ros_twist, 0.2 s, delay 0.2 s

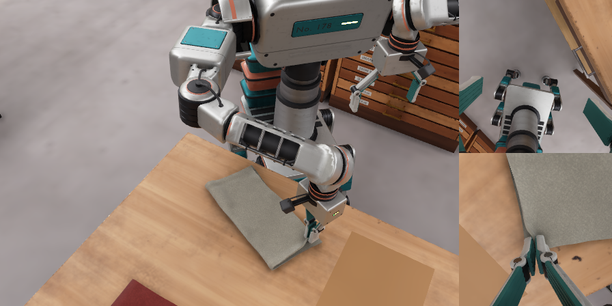R 679 -207 31, 1 0 -100, -93 -36 -1, 2. L 472 28 231, 0 0 -100, 0 -100 0, 144. Camera 1222 -549 1009, -65 16 -74, 23 97 0

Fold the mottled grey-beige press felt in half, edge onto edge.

right_twist: {linear: {x: -0.019, y: -0.013, z: 0.100}, angular: {x: 0.00, y: 0.00, z: 0.00}}
right_gripper: {position: 0.000}
left_twist: {linear: {x: 0.000, y: 0.000, z: 0.000}, angular: {x: 0.00, y: 0.00, z: 0.00}}
left_gripper: {position: 0.144}
